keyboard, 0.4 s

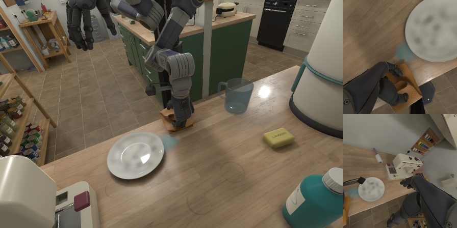R -208 121 494, 0 100 0, -33 0 -94, 96, tips 15 -12 123, 21 106 124, 4 106 125, -13 107 122, -28 104 102. L -40 437 505, -34 71 61, -35 -70 62, 50, tips 15 -14 125, 24 -79 126, 7 -79 125, -10 -41 66, -22 -39 59. Camera 487, -7 65 76, 99 10 0

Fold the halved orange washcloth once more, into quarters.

L> d7 r10 s10 k5 e5 l2 x1
